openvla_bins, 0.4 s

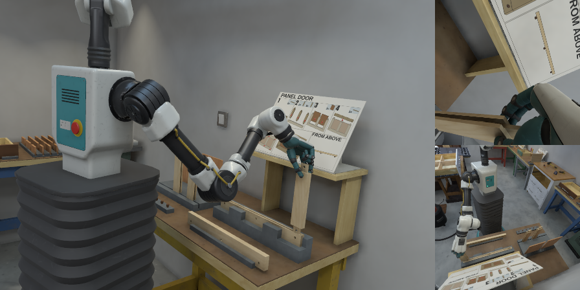R 299 99 1255, 21 95 -25, 78 -1 63, 14, tips 16 31 125, 24 61 125, 7 60 125, -10 43 56, -22 42 51. Base. Camera 607, 8 -98 -19

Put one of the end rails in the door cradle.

129 132 127 128 128 128 1 128 128 128 128 128 128 128 128 128 128 128 128 128 128 128 128 128 128
